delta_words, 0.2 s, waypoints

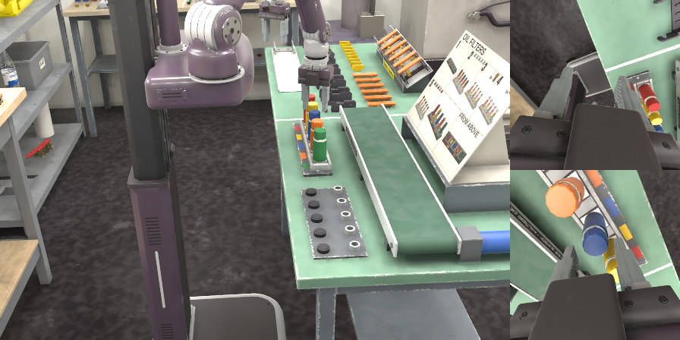R 156 681 1656, -1 100 0, -93 0 37, 49. L 49 572 2000, 0 100 0, 86 0 -51, 57. Base. Camera 1683, -2 47 88, 100 4 0

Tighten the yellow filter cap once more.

R left 1 up 21 away 9 ccw 14 L right 0 B500500500
